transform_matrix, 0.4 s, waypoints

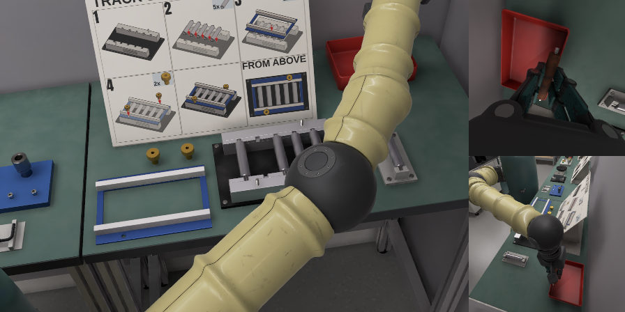R 1009 38 936, 9 17 -98, -53 -82 -19, 17. Camera 219 -543 1700, 38 55 -74, 77 -63 -7
matrix: 0.841 -0.535 0.088 1.009 -0.541 -0.824 0.168 0.038 -0.018 -0.189 -0.982 0.936; gripper: 0.017

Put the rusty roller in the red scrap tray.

matrix: 0.849 -0.517 0.106 1.023 -0.528 -0.832 0.173 0.069 -0.001 -0.203 -0.979 0.925; gripper: 0.009
